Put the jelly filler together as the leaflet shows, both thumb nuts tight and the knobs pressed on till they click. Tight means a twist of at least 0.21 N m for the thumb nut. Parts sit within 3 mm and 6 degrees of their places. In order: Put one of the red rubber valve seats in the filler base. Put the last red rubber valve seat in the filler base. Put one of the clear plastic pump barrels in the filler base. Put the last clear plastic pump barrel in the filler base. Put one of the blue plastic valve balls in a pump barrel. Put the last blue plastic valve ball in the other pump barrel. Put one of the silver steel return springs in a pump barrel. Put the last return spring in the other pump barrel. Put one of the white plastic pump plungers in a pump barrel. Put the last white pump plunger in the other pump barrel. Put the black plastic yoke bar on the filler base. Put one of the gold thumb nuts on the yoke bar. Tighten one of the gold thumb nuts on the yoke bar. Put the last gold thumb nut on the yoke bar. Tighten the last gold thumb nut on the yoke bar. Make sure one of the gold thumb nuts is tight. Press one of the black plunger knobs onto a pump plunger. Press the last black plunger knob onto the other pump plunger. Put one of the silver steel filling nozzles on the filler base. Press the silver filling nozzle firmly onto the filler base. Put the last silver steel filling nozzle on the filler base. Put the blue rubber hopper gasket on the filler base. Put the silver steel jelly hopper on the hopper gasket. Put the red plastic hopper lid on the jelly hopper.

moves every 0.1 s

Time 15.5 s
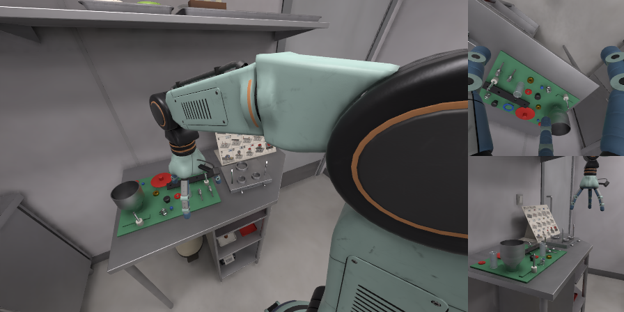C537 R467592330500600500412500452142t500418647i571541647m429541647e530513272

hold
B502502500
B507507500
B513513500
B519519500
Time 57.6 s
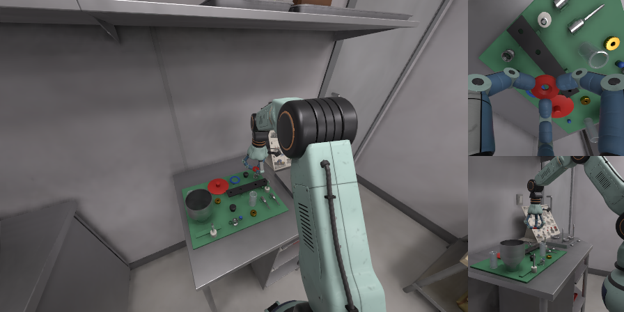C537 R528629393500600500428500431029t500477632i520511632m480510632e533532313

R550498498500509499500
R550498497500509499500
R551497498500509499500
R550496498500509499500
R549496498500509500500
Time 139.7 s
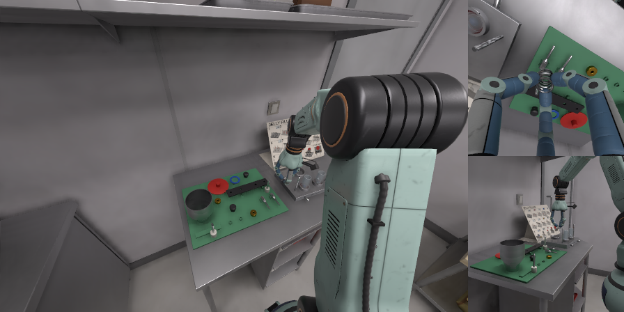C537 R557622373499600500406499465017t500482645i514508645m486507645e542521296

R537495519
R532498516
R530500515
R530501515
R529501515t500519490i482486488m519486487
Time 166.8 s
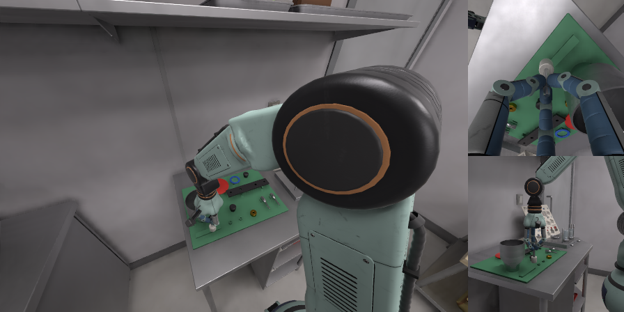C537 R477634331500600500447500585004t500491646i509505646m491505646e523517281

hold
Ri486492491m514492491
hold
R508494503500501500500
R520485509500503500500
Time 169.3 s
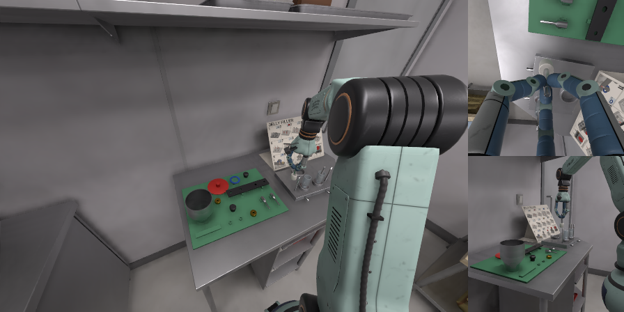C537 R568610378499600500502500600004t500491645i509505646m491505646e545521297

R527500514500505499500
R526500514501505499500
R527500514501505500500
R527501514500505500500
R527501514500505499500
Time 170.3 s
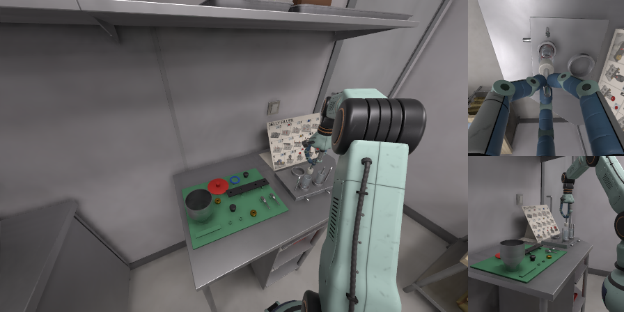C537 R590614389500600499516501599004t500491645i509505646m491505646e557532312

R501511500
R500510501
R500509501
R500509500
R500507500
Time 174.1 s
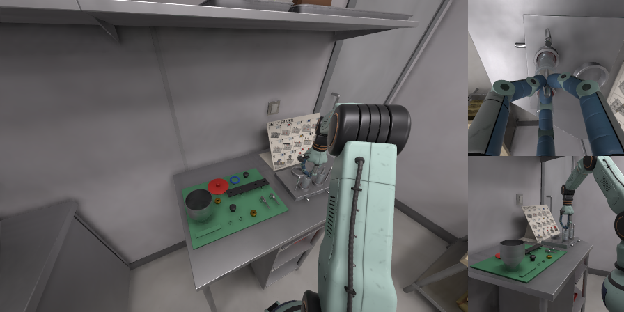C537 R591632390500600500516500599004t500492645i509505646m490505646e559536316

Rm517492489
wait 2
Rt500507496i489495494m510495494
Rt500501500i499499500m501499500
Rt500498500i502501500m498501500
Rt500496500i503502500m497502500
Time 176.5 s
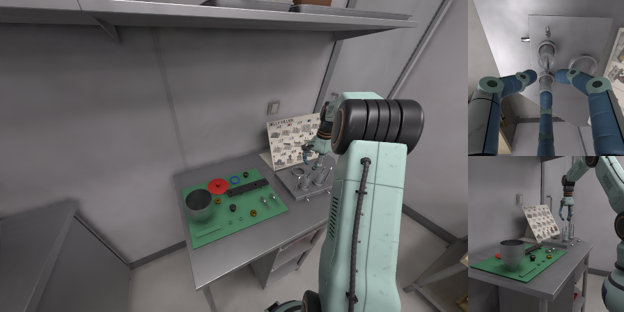C537 R591617389500600500516500599028t500478647i519511647m481511647e557532312

hold
hold
R484500500500497500500t500494500i505503500m495502500
R468500501500494500500t500482500i515509500m485508500
R462500502500492500500t500473500i523514500m476513500
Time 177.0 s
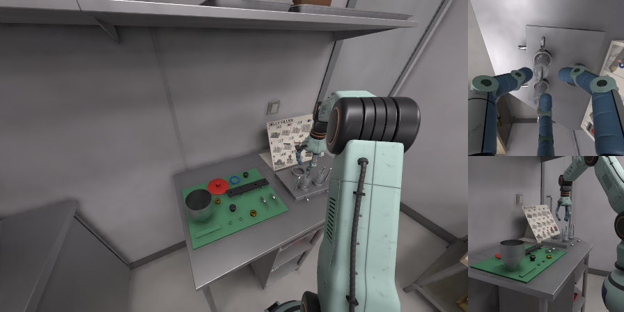C537 R582618390501600500510500599047t500467647i527516647m473515647e554531311

R462500503500492501500
R464501503500492501500
R465503503500492500500
R464506503500492500500
R464510503500492500500
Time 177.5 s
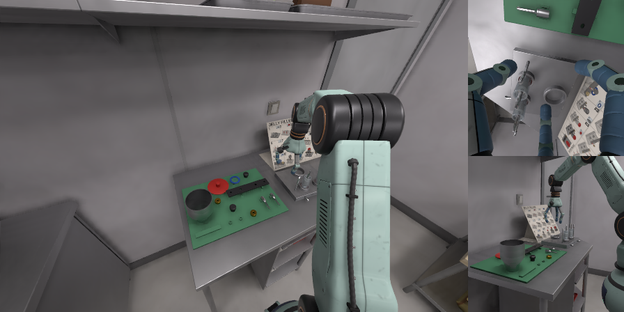C537 R562620392501600500495500600083t500450647i543525647m457525647e547530311

R465514503500492501500
R465515504500492501500
R466515504500492500500
R466515504500492500500
R465515504500492501500
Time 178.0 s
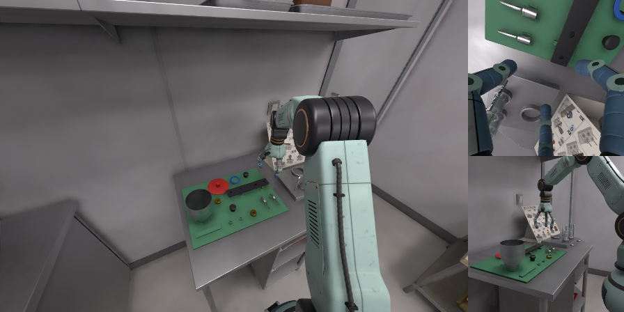C537 R543628394501600500480500598084t500450647i543525647m457525647e540532313

R464515504500492501500
R465515504500492500500
R468517504500492500500
R472520503500493501500
R477522502500495501500
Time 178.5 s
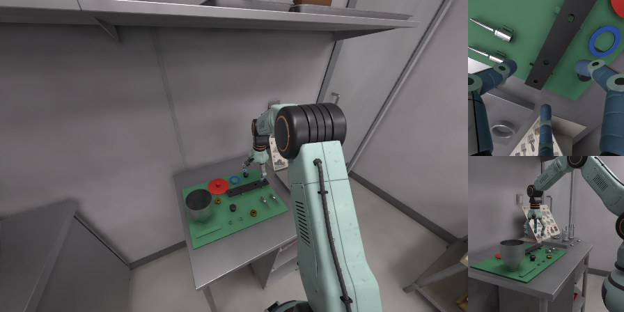C537 R526637396500600499466501594084t500450647i543525647m457525647e533536318

R481524501500496500500
R484523501501497500500
R489515501
hold
hold
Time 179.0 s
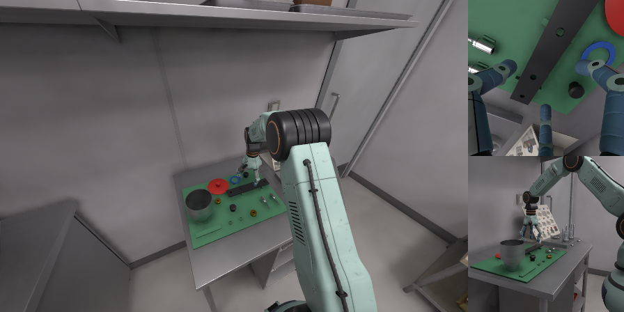C537 R520645397500600500463500593084t500450647i543525647m457525647e529540321

hold
hold
R500507500
R500514500500499500500
R500516500
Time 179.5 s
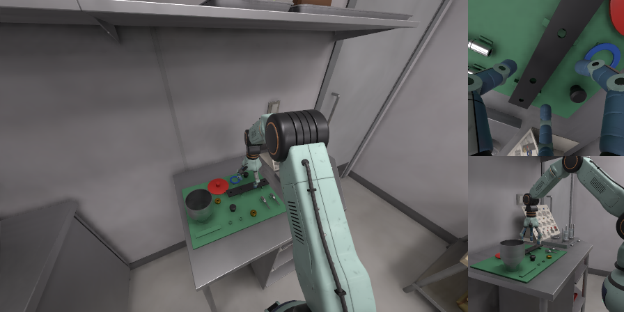C537 R520649396500600500462500593084t500450647i543525647m457525647e529541322

R501515500
R500515500
R500514500
R500512500
R500510499
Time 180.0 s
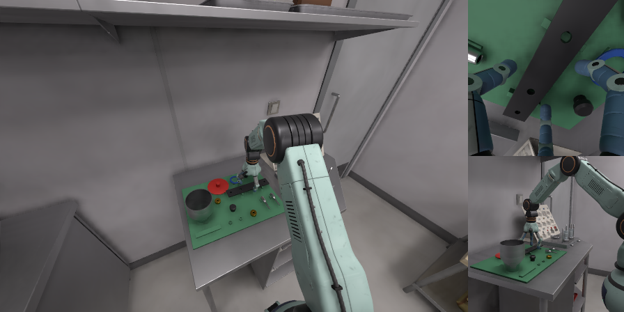C537 R520656396500600500462500593084t500450647i543525647m457525647e529544325

R500509499
R500508500
hold
R500501500
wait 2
Rt500506500i495497500m505497500
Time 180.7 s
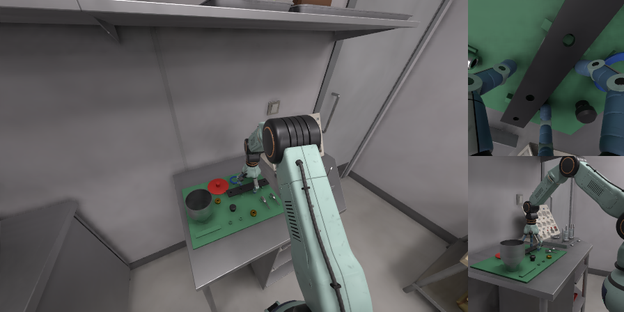C537 R520659396500600500462500593084t500450647i543525647m457525647e529546326

Rt500512500i490494500m511494500
Rt500512500i490494500
Rt500507500i494496500m507497500
Rt500509498i489493497m511494497
Rt500519494i476486491m523487491
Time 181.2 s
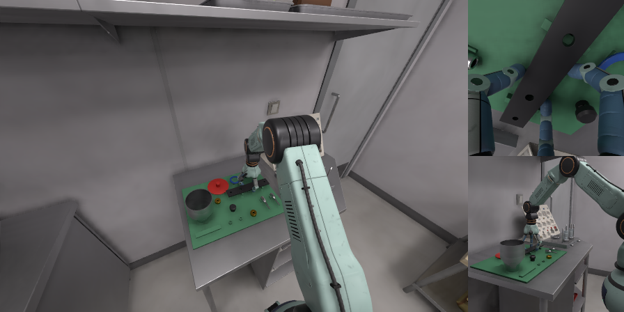C537 R520659396500600500462500593060t500462647i533519647m468519647e529546326

Rt500528489i466480483m533481483
Rt500526490i476483488m524483488
Rt500524492i485486492m514486493
Rt500519495i499491499m500491500
Rt500514497i504494502m496494502
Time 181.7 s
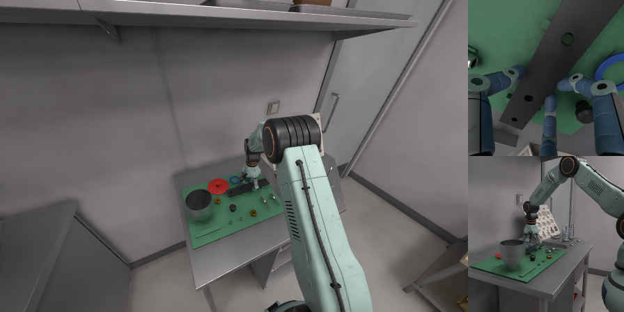C537 R520659396500600500462500593037t500463646i513517641m486516641e529546326

Rt500510498i508496503m492496503
R500497500t500508499i510497503m490497503
R500495500t500506499i510497502m490498503
R500493500t500505499i508499501m492499502
R500492500t500504499i506499501m494499501
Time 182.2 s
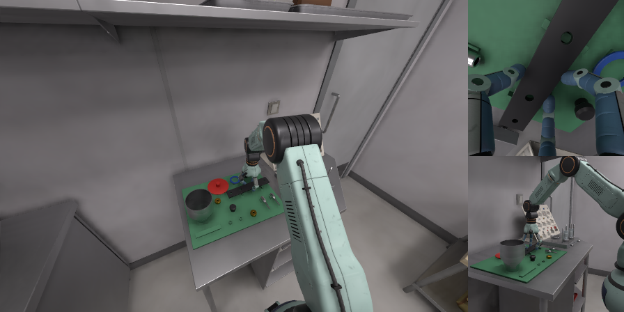C537 R520657396500600500462500593048t500462647i523518645m477518645e529545325

R502486500498501500500m495499501
R503479500497502499500i504499501m495499501
R503475500497502499500i498497499m501497499
R503475500497503499500t500504499i498496499m504497498
R505476501496503499500m506497498
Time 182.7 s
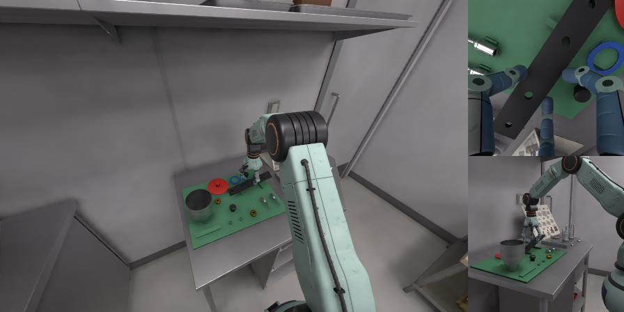C537 R521646396501600496465504594048t500465646i525517645m474517645e530542323

R508478500496502499500t500500501i505501501m496500501
R516478501t500499501m494501502
R524478501
R529477500
R530478500
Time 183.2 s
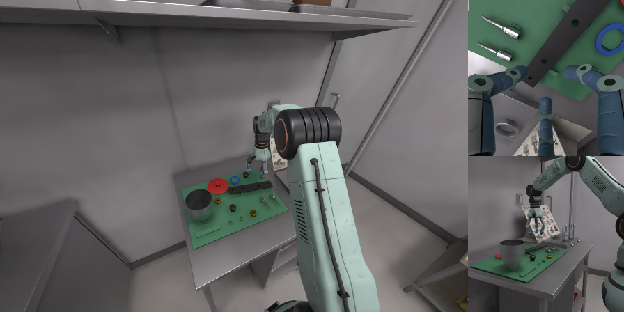C537 R531634396502600493467508594053t500465647i530517646m471517646e534539320

R531477500
R531478500
R531480500
R532483501
R535488501
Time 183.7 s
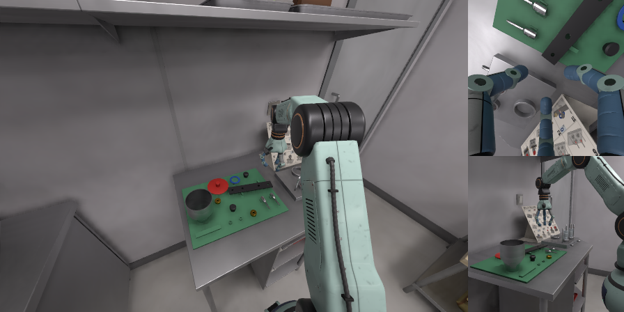C537 R549623396502600493467507594053t500465647i530518646m471517646e541535318

R537494502
R539498502
R540499502
R540500501
R540501501
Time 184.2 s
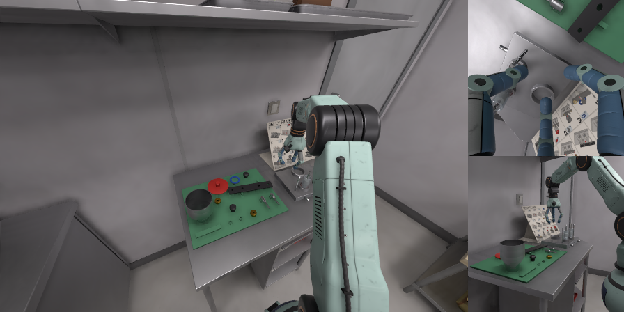C537 R570621397502600492467508594053t500465647i530518646m471517646e550537319

R540501501
R540500501
R539501501
R537502501
R530503501
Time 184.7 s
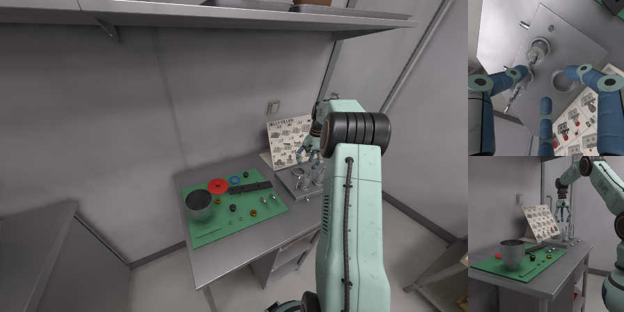C537 R591621397501600492467508594053t500465647i530518646m471517646e560542322

R522504501
R517505501
R516506501
R517505500
R516504500
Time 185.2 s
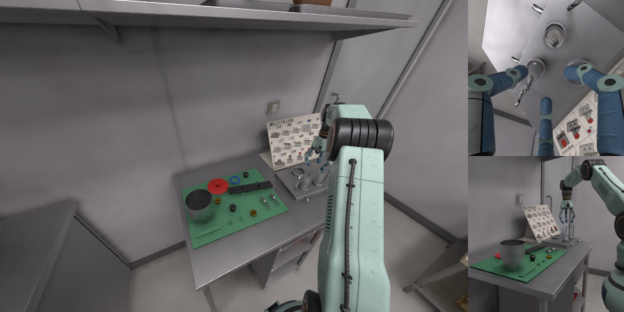C537 R602624397502600492467508594053t500465647i530518646m471517646e566546324

R510503500
hold
hold
hold
R481497499501501500500t500488499i510506500m489506500
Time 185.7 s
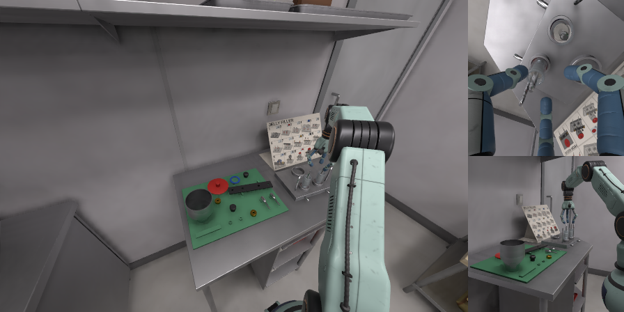C537 R604625397502600492467508594053t500465647i530518646m471517646e567547325

R462494498503502500500t500487499i512506500m488507500
R453491497503502501500t500489500
R455492497503502501500i505503500
R457495498503502501500
R456497498503502501500
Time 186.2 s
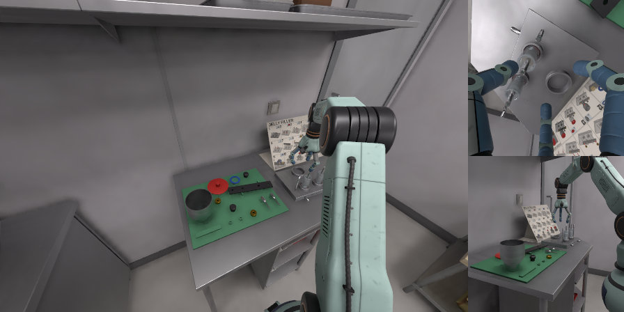C537 R582621397501600498470502596079t500452647i541524646m459524646e555537318

R455501498502502501500
R456506499
R457511500500502501500
R458512501
R457513500500502500500
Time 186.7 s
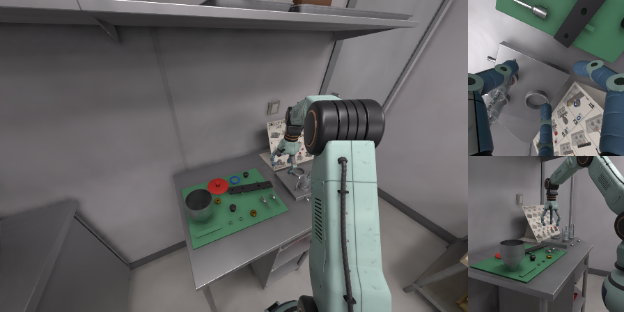C537 R558625396500600500474500597079t500452647i541524646m459524646e545534315

R456513500500502500500
R457513501500502501500
R457514501500502501500
R458515501500502500500
R460516500
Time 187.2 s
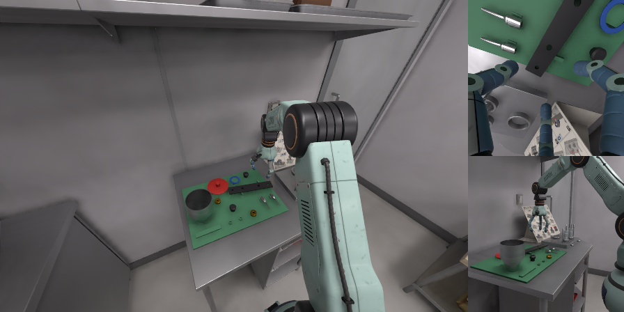C537 R534633397501600500478500597079t500452647i541524646m459524646e535535317

R467519500500501501500
R474522500
R478525500
R481525500
R489515500
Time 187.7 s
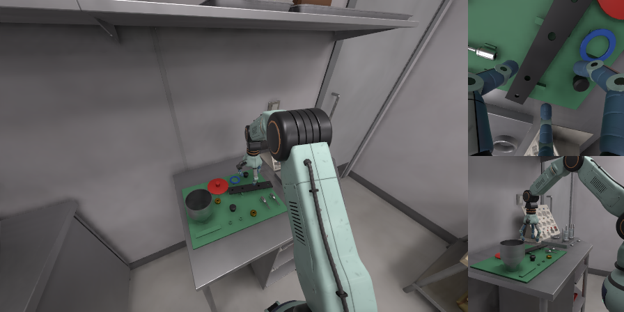C537 R520645397500600499479501598079t500452647i541524646m459524646e529541321

R496505500
hold
hold
R501509498
R502518495500501500500
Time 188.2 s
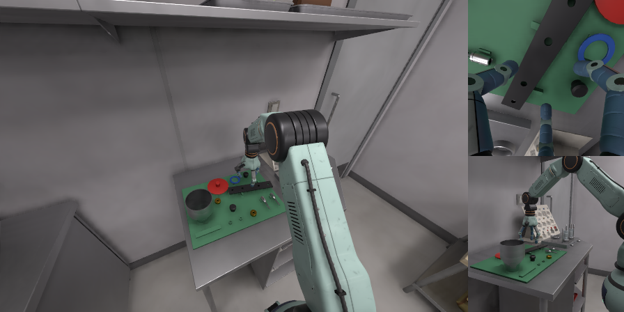C537 R519647397500600500479500598079t500452647i541524646m459524646e529541322

R502522494
R502520495
R501515497
R501508499
R500506500
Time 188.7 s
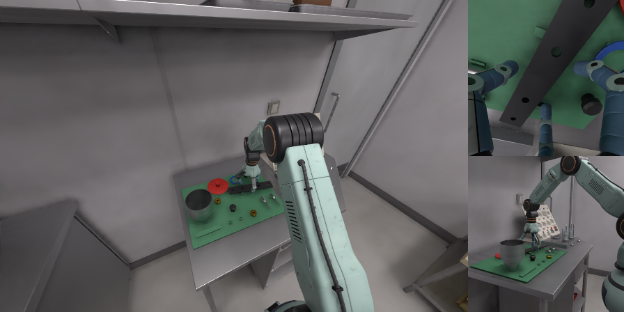C537 R520656395500600500480500598079t500452647i541524646m459524646e529544324

R500506500
R500506500
R500506500
hold
hold
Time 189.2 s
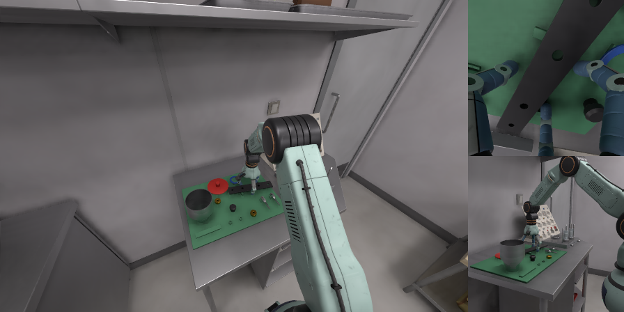C537 R520659395500600500480500598079t500452647i541524646m459524646e528545325

R500500500
hold
Rt500512500i491495500m509495500
Rt500514500
Rt500514500i491495500m509495500
Rt500510499i495497500m505497500
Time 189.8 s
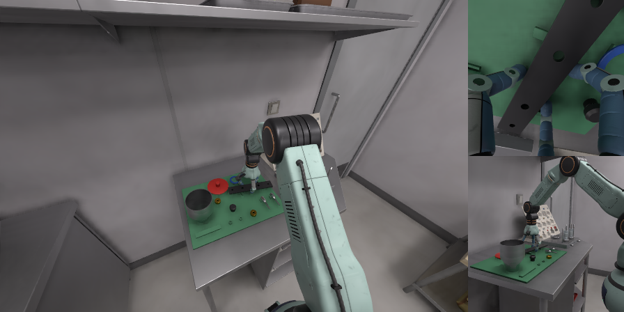C537 R520659395500600500480500598061t500464647i534520647m466520647e528545325

Rt500514498i494495500m505496500
Rt500516497i493493499m507493499
Rt500517496i493491499m508491499
Rt500518494i493488498m508488498
Rt500520493i493486497m508486497
Ri493485497m507485497
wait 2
R499498500
R499495500
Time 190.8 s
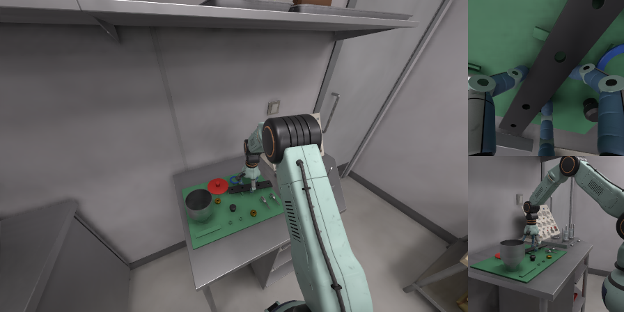C537 R519659395500600500480500598058t500467648i532521647m468521648e528545325

R500493500
R501492500
R501489500
R501486500
R501485500
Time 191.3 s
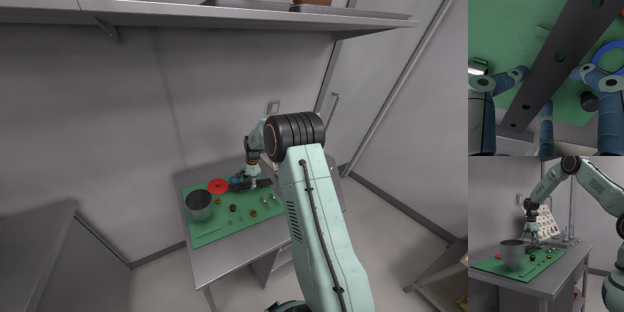C537 R520654395500600500480500598057t500467648i532521647m468521648e529543323

R500487500
R500492500
hold
hold
hold
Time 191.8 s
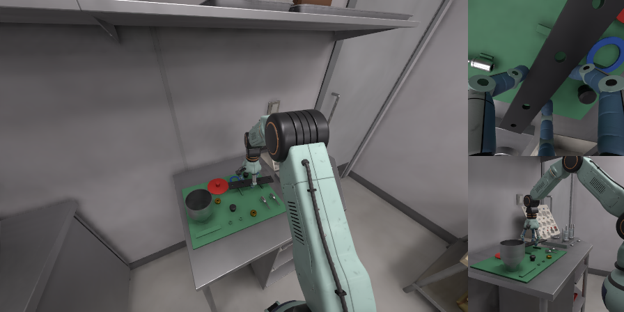C537 R520650395500600500480500598057t500467648i532521647m468521648e529541322

R503489500500497500500
R506478501500493500500
R509474501500491500500
R511476500499492500500
R517476501500495500500
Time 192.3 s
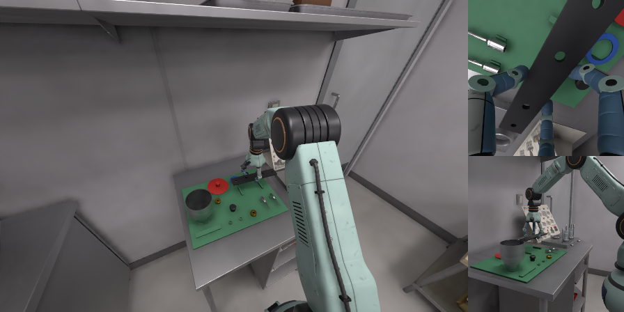C537 R524639395500600499468501595057t500467648i532521647m468521648e531537319

R522477501
R527478501
R529480501
R530480500
R529480500
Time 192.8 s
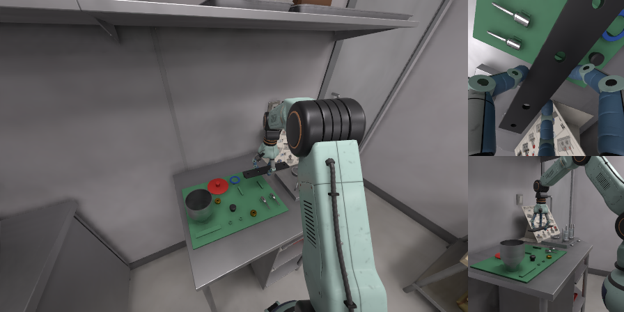C537 R539628395500600500467500594057t500466648i532521647m468521648e537533315

R530481500
R530483501
R532488501
R535493501
R537497500
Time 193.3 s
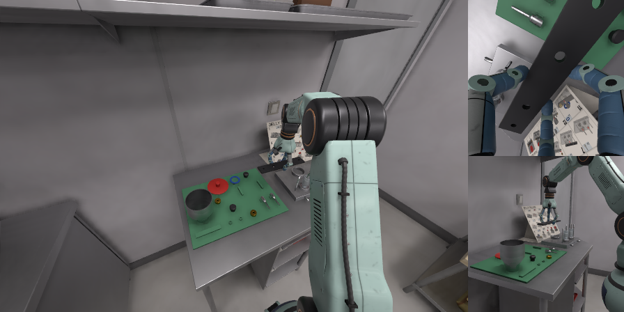C537 R557621395500600500467500594057t500467648i532521647m468521648e544532313

R537499499
R537499499
R537499500
R537500500
R537499499
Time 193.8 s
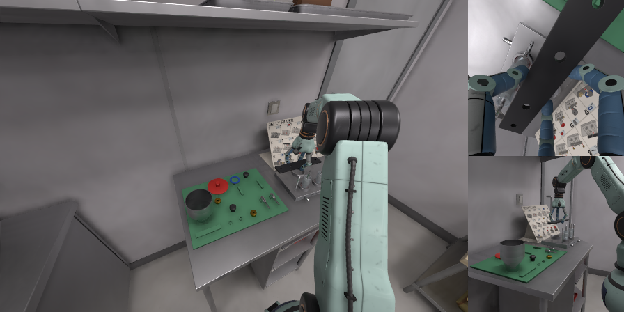C537 R577621395499600500467500594057t500467648i532521647m468521648e552534315

R537499499
R536501499
R528502500
R521503501
R517505500
